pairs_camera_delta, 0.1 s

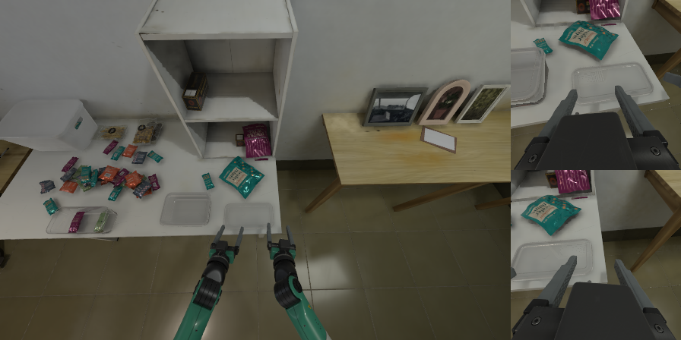R 93 234 691, 1 -41 91, 99 15 5, 68. L -94 240 688, 15 -40 91, 99 4 -15, 68. Base. Head 0 63. Camera 808, 0 -46 -89

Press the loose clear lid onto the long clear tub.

R: position x=-13 y=-13 z=+23 rotation rx=+0.0 ry=-0.2 rz=-0.4 | L: position x=-9 y=-12 z=+23 rotation rx=+0.0 ry=-0.2 rz=-0.4 | base forward=+0 left=+0 turn_left=+0.0
